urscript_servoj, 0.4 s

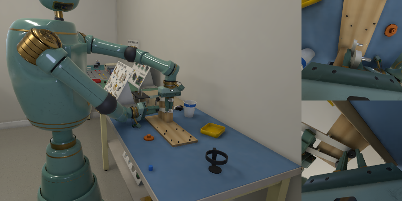R joints 50 -5 -108 64 -27 -81 -96, 494 135 66, 94 35 1, -18 50 -85, 25. L joints 83 5 -94 55 113 -96 10, 550 35 105, -1 0 -100, -94 -34 1, 8. Torso joints 413. Base. Camera 398 -1022 486, 5 95 -30, 100 -5 2
servoj([0.8645, -0.0924, -1.8796, 1.1205, -0.4753, -1.4150, -1.6793]) # right
rq_move(197) # right
servoj([1.4455, 0.0832, -1.6406, 0.9631, 1.9684, -1.6688, 0.1723]) # left
rq_move(237) # left
set_torso([0.413])
set_base([0.000, 0.000, 0.0000])

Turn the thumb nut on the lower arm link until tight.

servoj([0.7577, -0.0675, -1.7009, 1.1255, -0.6569, -1.2957, -0.9143]) # right
rq_move(220) # right
servoj([1.4470, 0.0821, -1.6396, 0.9599, 1.9706, -1.6709, 0.1709]) # left
rq_move(239) # left
set_base([0.000, 0.000, 0.0002])
